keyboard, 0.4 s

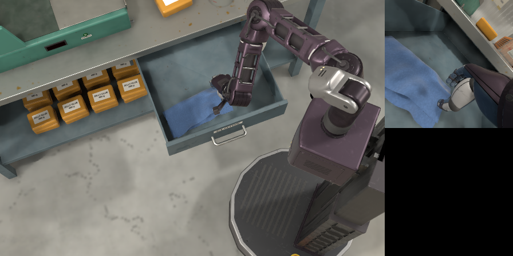R 35 1820 709, 0 100 1, -49 -1 87, 40, tips 13 13 104, 17 66 105, 3 66 105, -11 67 102, -23 68 92. Camera 2571, -3 95 31, 100 3 0

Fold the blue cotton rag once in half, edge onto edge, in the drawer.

> d1 f22
